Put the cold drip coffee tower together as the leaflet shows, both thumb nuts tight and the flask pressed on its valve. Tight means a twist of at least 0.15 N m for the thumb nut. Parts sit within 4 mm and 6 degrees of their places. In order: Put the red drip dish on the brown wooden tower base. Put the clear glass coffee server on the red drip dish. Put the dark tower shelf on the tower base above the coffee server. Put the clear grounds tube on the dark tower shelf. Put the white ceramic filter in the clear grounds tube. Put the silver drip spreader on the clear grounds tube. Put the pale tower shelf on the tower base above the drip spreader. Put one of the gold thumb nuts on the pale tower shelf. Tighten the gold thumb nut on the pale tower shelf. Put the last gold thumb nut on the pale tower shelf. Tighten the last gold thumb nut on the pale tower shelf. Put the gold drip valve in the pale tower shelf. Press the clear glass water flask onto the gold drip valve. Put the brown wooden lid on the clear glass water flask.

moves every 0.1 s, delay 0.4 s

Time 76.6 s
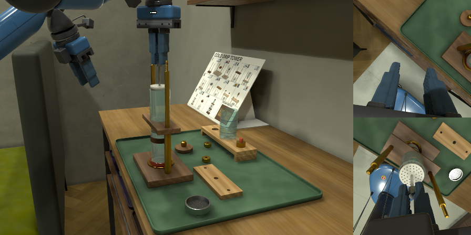C517 R489524436500600500591500458011e445484372 L438540458525591532579500438036e361526408

R500503500
R500502500
hold
hold
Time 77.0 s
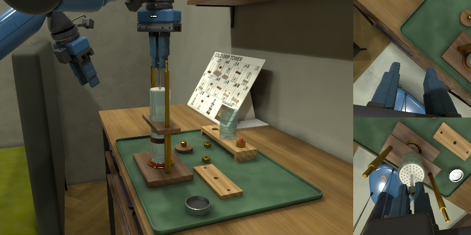C517 R489526435500600500591500458011e445485371 L438540458525591532579500438036e361526408

R499505500
R499511500
R499514500
R500514499
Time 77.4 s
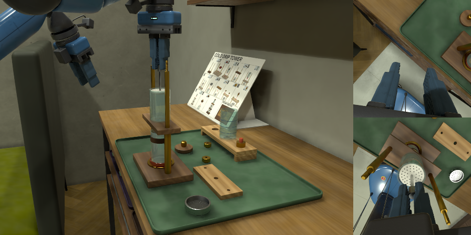C517 R489526436500600500591500458011e445485371 L438540458525591532579500438036e361526408

R500514499
R500513500
R500513500
R500513500
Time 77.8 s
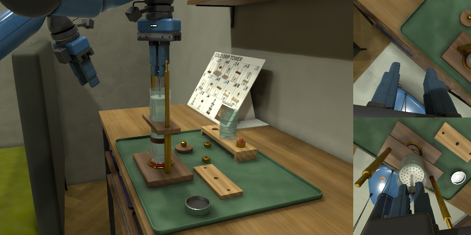C517 R489533435499600500591500458011e444486370 L438540458525591532579500438036e361526408

R500513500
R500513500
R500511500
R499508499
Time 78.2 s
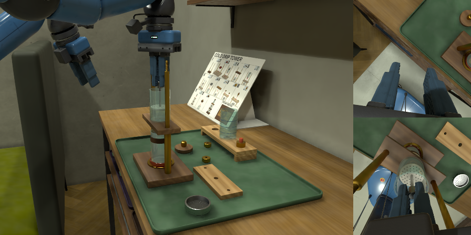C517 R489539436500600500591500458011e444487370 L438540458525591532579500438036e361526408

R499505499
R500501500
hold
hold
